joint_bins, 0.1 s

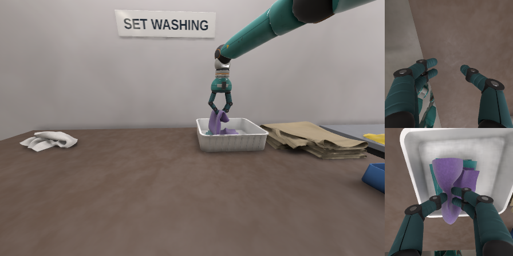R joints 94 71 -109 47 -59 75 -62, 530 -550 149, 0 0 -100, -63 -78 0, 6, tips 0 -11 143, 12 12 145, -12 13 146. L joints 112 56 -109 73 -70 66 -16, 604 258 217, 20 3 -98, 64 -76 11, 44, tips 0 31 145, 12 -30 147, -12 -30 147. Torso joints 484. Base. Head -42 20. Camera 177 -62 281, 70 -63 -34, -67 -74 0

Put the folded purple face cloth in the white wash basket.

126 122 124 124 132 125 128 0 128 128 128 128 128 128 128 128 128 127 127 128 127 128 128 128 90 128 128 128 128 128 128 128 128 128 129 128 128 128 128 128
